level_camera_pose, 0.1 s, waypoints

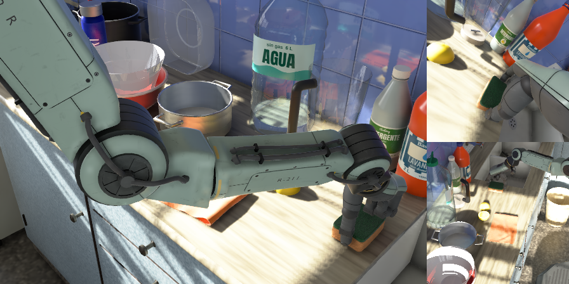R 278 615 652, 0 100 0, 68 0 73, 54, tips 20 6 149, 19 106 151, 8 53 79, -13 50 71. Camera 643, 0 55 83, 100 0 0
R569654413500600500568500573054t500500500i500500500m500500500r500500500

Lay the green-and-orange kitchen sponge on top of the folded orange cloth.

R569650413500600500569500572039t500505500i500496500m500501499
